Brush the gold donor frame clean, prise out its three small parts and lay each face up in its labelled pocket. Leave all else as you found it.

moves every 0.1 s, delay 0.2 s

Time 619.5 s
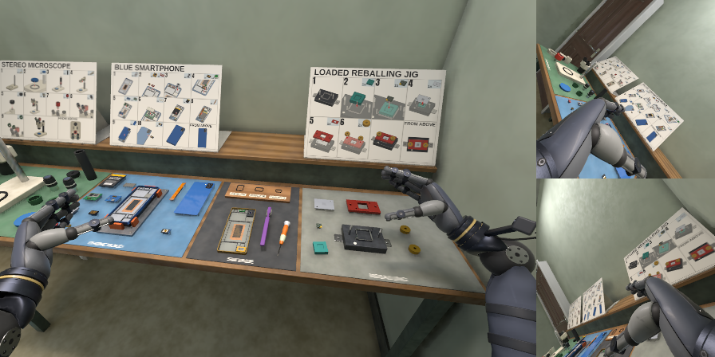C534 R568580353404506527522458588096t515488623i521606624m504606625r487607622l472604602e589628253 L413576336550499587586514451096t515512623i521394624m504394625r487393622l472396602e415633221

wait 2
Li501500500r500511501l500502501
Li502500500m501500500r500542494l502524507
Li502500500m502500500r502563467l506554496
Lr503550448l507561468
Ll505538455
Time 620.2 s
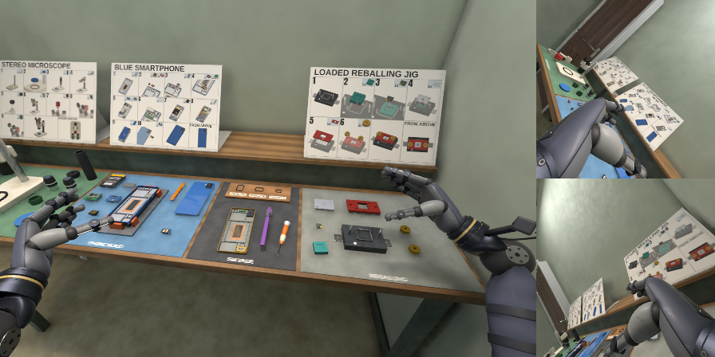C534 R568580353404506527522458588096t515488623i521606624m504606625r487607622l472604602e589628253 L413576336550499587586514451096t515512623i523395624m505394625r487424620l473412608e415633221

Ll501511465
Ll500500486
Lr500500498l501500496
R500497500 L500497500r500499496l501499497
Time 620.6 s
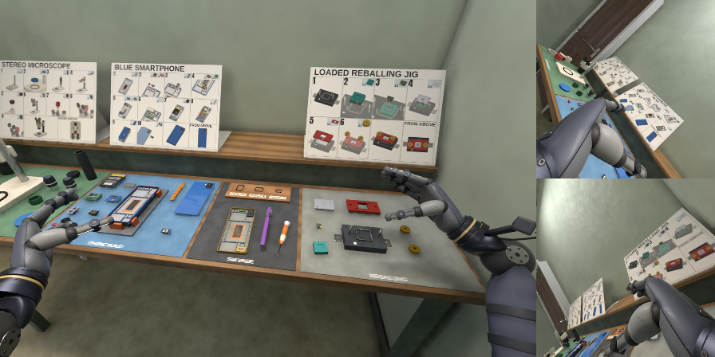C534 R568580353404506527522458588096t515488623i521606624m504606625r487607622l472604602e589628253 L413576336550499587586514451096t515512623i523394624m506394625r490460571l478462564e415633221

R500490500e500491500 L500490500r500500498l501500498e499491501
R500482500e500482500 L500482500r500500498l500499499e500482500
R500478499e500478500 L500479499r500500498l500499499e501478499
R500481499e499480499 L500482499e502479498
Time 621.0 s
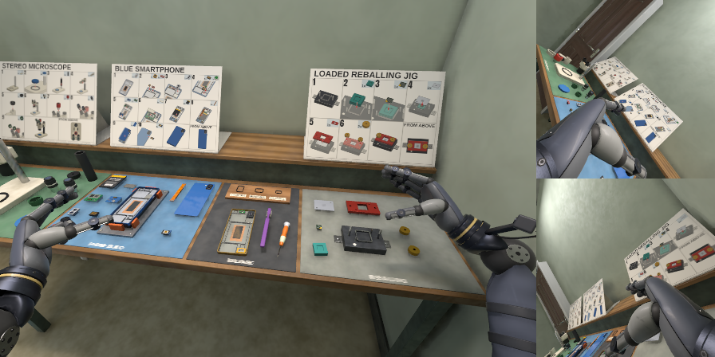C534 R568579353404506527522458588096t515488623i521606624m504606625r487607622l472604602e590629253 L413575336550499587586514451096t515512623i523394624m506394625r490460568l479462560e414634221

R500488500e499486499 L500488500e501485498
hold
hold
hold
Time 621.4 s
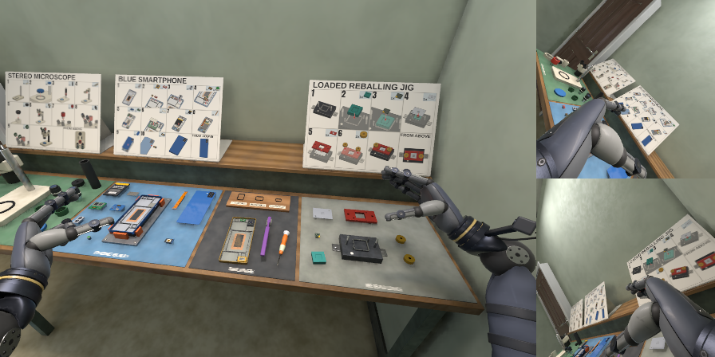C534 R568580353404506527522458588096t515488623i521606624m504606625r487607622l472604602e589628253 L413576336550499587586514451096t515512623i523394624m506394625r490460566l479461560e415633221

hold
L500499500
B503500500
B513500500
B528500500
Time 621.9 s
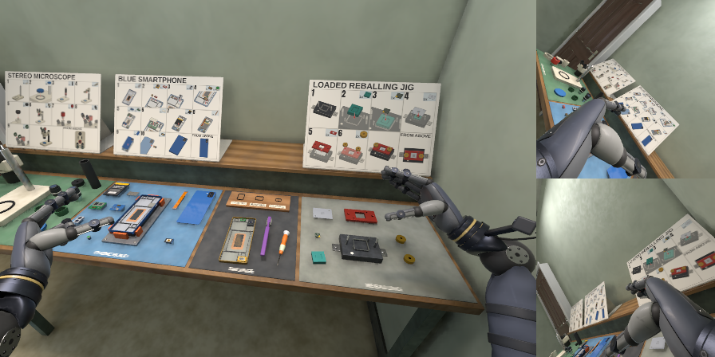C534 R568580353404506527522458588096t515488623i521606624m504606625r487607622l472604602e589628253 L413576336550499587586514451096t515512623i523394624m506394625r490460566l479461560e415633221

B542500500
B549500500
B548500500
B541500500
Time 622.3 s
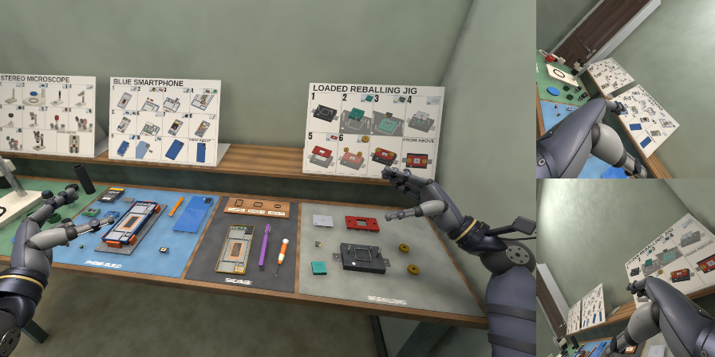C533 R568579353404506527522458588096t515488623i521606624m504606625r487607622l472604602e589628254 L413576336550499587586514451096t515512623i523394624m506394625r490460566l479461560e415633222

B528500500
B512500500
hold
hold
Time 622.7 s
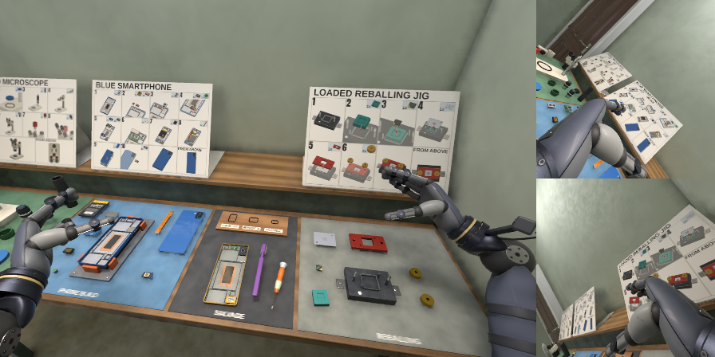C534 R568580353404506527522458588096t515488623i521606624m504606625r487607622l472604602e589628252 L413576335550500587586514451096t515512623i523394624m506394625r490460566l479461560e414633220

hold
hold
hold
hold
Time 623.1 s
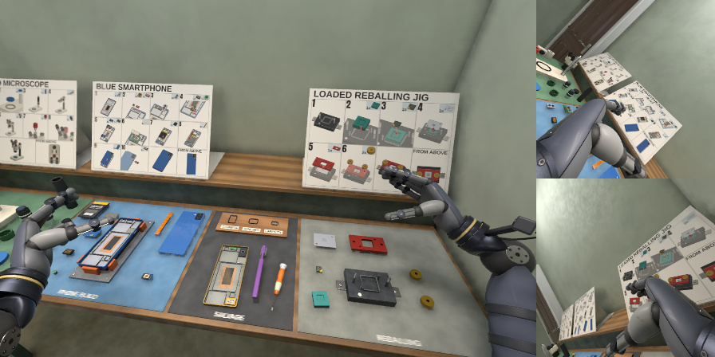C534 R568580353404506527522458588096t515488623i521606624m504606625r487607622l472604602e589628254 L413576336550499587586514451096t515512623i523394624m506394625r490460566l479461560e415633221

hold
hold
hold
L501500500
